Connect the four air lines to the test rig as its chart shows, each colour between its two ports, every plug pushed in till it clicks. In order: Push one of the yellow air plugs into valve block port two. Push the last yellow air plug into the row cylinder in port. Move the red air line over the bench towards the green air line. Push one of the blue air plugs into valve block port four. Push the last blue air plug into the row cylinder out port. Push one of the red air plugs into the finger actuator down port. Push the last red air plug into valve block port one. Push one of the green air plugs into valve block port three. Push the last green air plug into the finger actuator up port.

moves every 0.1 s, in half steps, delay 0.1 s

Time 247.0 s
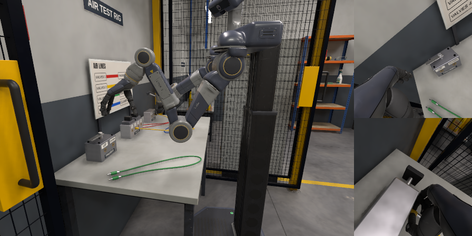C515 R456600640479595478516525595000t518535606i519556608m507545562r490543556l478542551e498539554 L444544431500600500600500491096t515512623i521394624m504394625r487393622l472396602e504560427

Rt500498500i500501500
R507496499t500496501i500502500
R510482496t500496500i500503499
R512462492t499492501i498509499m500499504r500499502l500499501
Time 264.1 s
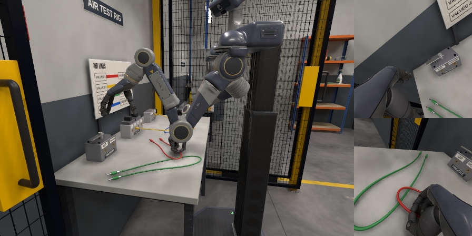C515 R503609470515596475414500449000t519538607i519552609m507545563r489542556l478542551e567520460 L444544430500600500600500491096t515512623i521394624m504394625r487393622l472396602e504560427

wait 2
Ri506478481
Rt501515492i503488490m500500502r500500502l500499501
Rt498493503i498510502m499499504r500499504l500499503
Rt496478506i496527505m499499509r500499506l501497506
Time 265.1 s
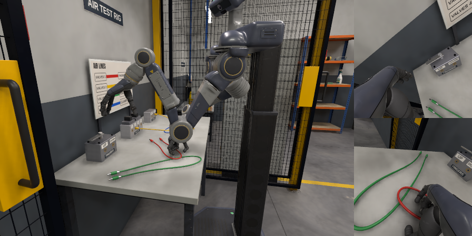C515 R503609470515596475414500449036t514512612i515583613m506544572r490541563l478539559e567520460 L444544430500600500600500491096t515512623i521394624m504394625r487393622l472396602e504560427

hold
R499500499r500500502
R494502497r500499501
R493498495
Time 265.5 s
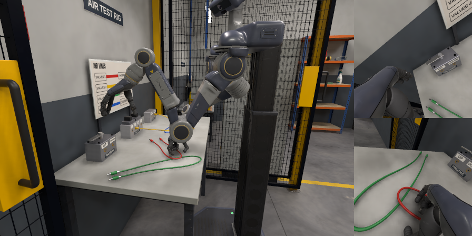C515 R502609470515596475414500449037t515511612i515583613m506544574r490541565l478539559e567521460 L444544430500600500600500491096t515512623i521394624m504394625r487393622l472396602e504560427

R493492498r500499501
R496476501
R497456508500502500500
R491432519499510501500
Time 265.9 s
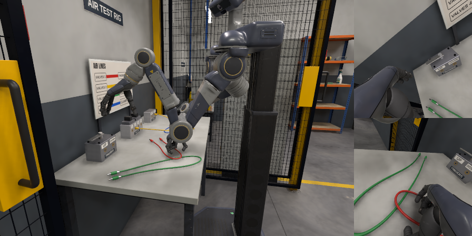C515 R501605470515596475414500449037t515511612i515583613m506544574r490540566l478539559e566519460 L444544430500600500600500491096t515512623i521394624m504394625r487393622l472396602e504560427

R482416536499516501500e479448489
R468418554499524499500
R457430569499530499500
R457446569500530500500
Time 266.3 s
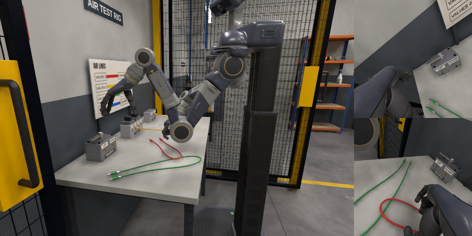C515 R495588479511595472407499462037t515511612i515583613m506544574r490540566l478539559e562509457 L444544430500600500600500491096t515512623i521394624m504394625r487393622l472396602e504560427

R465460557500526500500
R482476533500516500500
hold
hold
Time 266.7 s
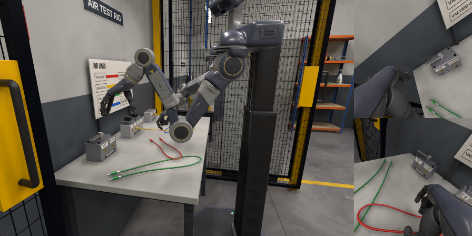C515 R488581488507595471403500477037t515511612i515583613m506544574r490540566l478539559e554506457 L444544430500600500600500491096t515512623i521394624m504394625r487393622l472396602e504560427

hold
hold
hold
R498500521500510500500t501508494i501491494
R494498544499524501500t502512494i502488495e473496503
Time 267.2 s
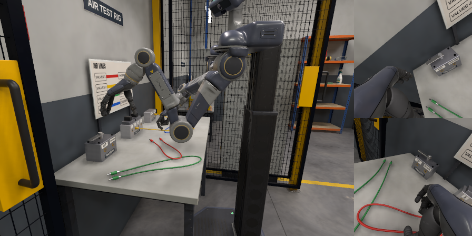C515 R488581488507595471403500477037t515511612i515583613m506544574r490540566l478539559e554506457 L444544430500600500600500491096t515512623i521394624m504394625r487393622l472396602e504560427

R492496568497536500500t502511495i502489496
R488494584499546499500t501509498i501494499
R488494593500552500500t501507500i501495500
R490496593499554501500t499498500i500497499e449492509
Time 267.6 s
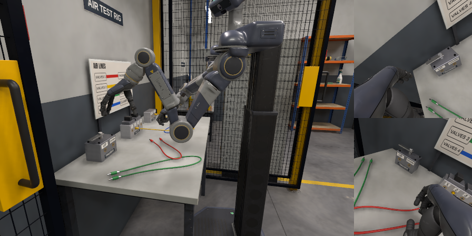C515 R486581502499595469400500503018t517524606i517570608m506544574r490540566l478539559e546505458 L444544430500600500600500491096t515512623i521394624m504394625r487393622l472396602e504560427

R492498592499554501500t500503498i501490496m500500498r500500498l500501498
R492498589500554500500t500500499i500498500m500500501r501500500l501500500
R494498587500554500500t501502500m500500501
R495498583500554500500t500504499i500497500m500500501r500501500
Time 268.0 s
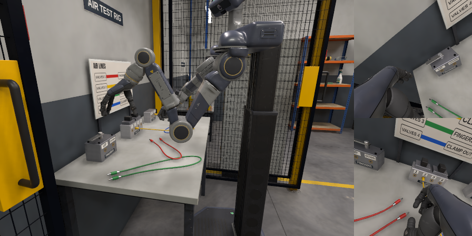C515 R482580522486595471410500543011t517527605i518563606m506544573r490540565l478539558e535504460 L444544430500600500600500491096t515512623i521394624m504394625r487393622l472396602e504560427

R497498582500554500500t501511496i502489495m500500497r500500497l500501498e448474520
R500500579500554500500t500500501i500501501m499500500r499500500l500500501e445470529
R504502578501554501500i499506502m500500501l500500501e448468529
R505502577501554501500r500500502e449470533
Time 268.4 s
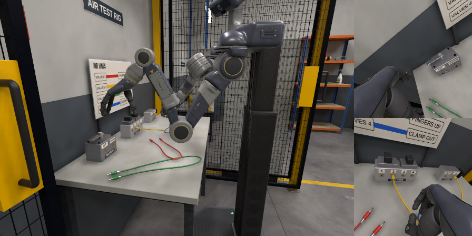C515 R481580540476595478434501575002t518534604i519558605m506543572r490540564l479539558e524499465 L444544430500600500600500491096t515512623i521394624m504394625r487393622l472396602e504560427

R505500574499554501500
R504500570499554501500
R507502567501554501500
R509504565501554501500
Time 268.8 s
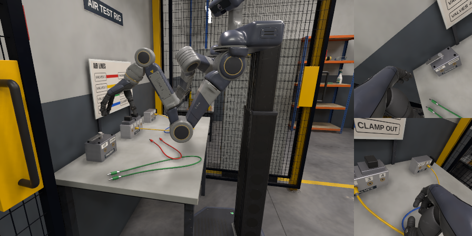C515 R481580557468594489470501596011t517528607i517566608m506543574r490540566l479539560e512491473 L444544430500600500600500491096t515512623i521394624m504394625r487393622l472396602e504560427

R514504563500554500500
R516502562500554500500
R516502556500554500500
R516504553501554501500
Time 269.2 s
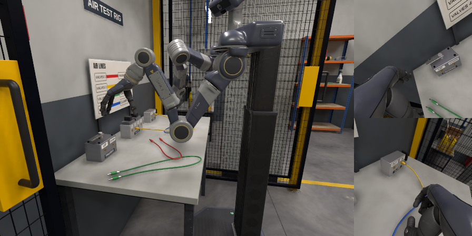C515 R484581571466594503511501599011t517528607i517566608m506543574r490540566l479539560e501482486 L444544430500600500600500491096t515512623i521394624m504394625r487393622l472396602e504560427

R519504550501554501500
R522504548500554500500
R524504546500554500500
R524506546501554501500
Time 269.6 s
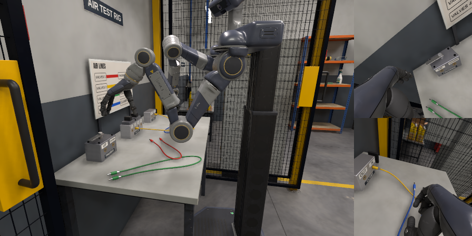C515 R487582583470594517551501586011t517528607i517566608m506543574r490540566l479539560e494475501 L444544430500600500600500491096t515512623i521394624m504394625r487393622l472396602e504560427

R522510548501554499500e477514554
R521512549501554499500e477528549
R521514546500554500500e477536546
R522516548501554501500e478544544
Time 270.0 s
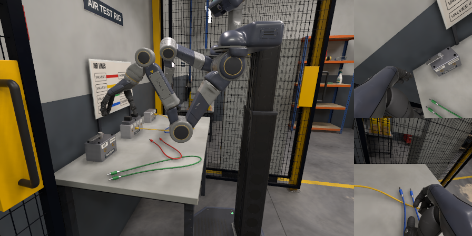C515 R492584594479593529581500558011t517528607i517566608m506543574r490540566l479539560e489477514 L444544430500600500600500491096t515512623i521394624m504394625r487393622l472396602e504561427

R523522552501552501500e478556550
R523528558500552500500e479570557
R520540560500550500500e483590559
R516552556500544500500e490590563
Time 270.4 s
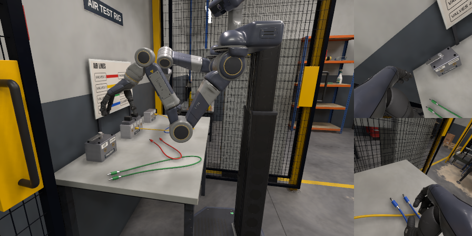C515 R497589605492593536598500521011t517528607i517566608m506543574r490540566l479539560e484489525 L444544430500600500600500491096t515512623i521394624m504394625r487393622l472396602e504560427

R511550542500530500500
R509540527501514501500
R505522512501504501500
hold
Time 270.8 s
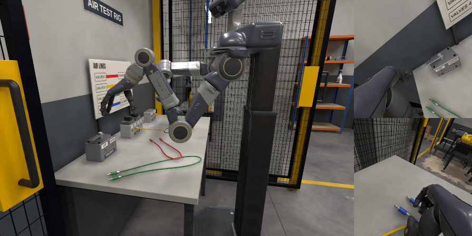C515 R500600615501593537600500497011t517528607i517566608m506543574r490540566l479539560e483504537 L444544431500600500600500491096t515512623i521394624m504394625r487393622l472396602e503561427

hold
hold
hold
hold
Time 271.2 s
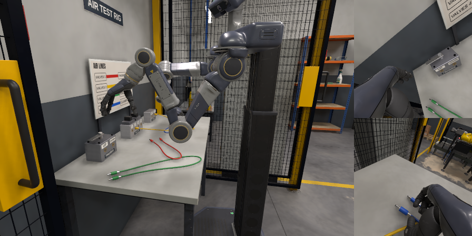C515 R500601615501593537600500497011t517528607i517566608m506543574r490540566l479539560e483505537 L444544430500600500600500491096t515512623i521394624m504394625r487393622l472396602e503561427

R501498499
hold
R500498497
hold
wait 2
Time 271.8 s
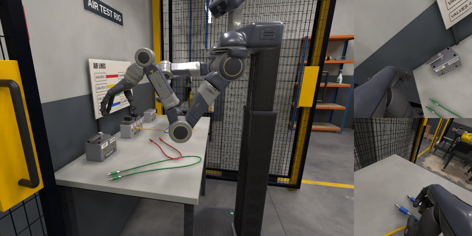C515 R500601615501593537600500497011t517528607i517566608m506543574r490540566l479539560e483505537 L444544430500600500600500491096t515512623i521394624m504394625r487393622l472396602e503561427

R504500504500506500500
R508502509500514500500
R509512516501520499500e506530527
R512522522501520499500e510544532
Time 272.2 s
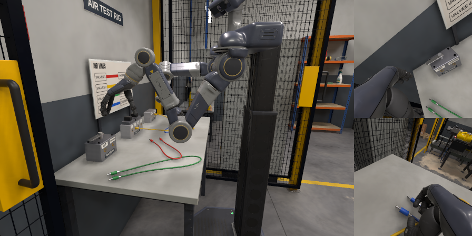C515 R501601616504593537599500490011t517528607i517566608m506543574r490540566l479539560e484506539 L444544430500600500600500491096t515512623i521394624m504394625r487393622l472396602e503561427

R510530523500512500500e511542533
R508530520
R504524510
R503516503
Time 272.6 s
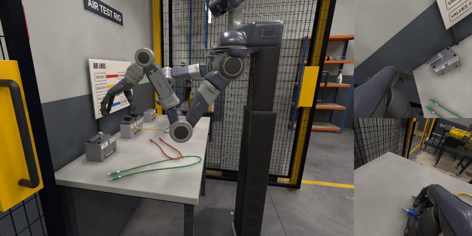C515 R502608621507593536598499482011t517528607i517566608m506543574r490540566l479539560e486514546 L444544431500600500600500491096t515512623i521394624m504394625r487393622l472396602e504561427

R501510499
R501506499
R501502499
hold
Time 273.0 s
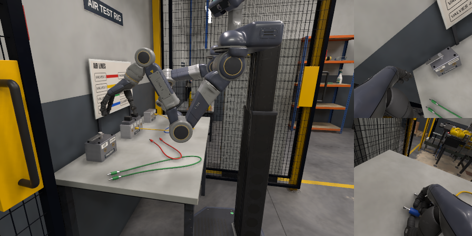C515 R502610621507593537598499483011t517528607i517566608m506543574r490540566l479539560e486516547 L444544430500600500600500491096t515512623i521394624m504394625r487393622l472396602e504560427

hold
hold
R500498497t500505500i500495500
R500498494
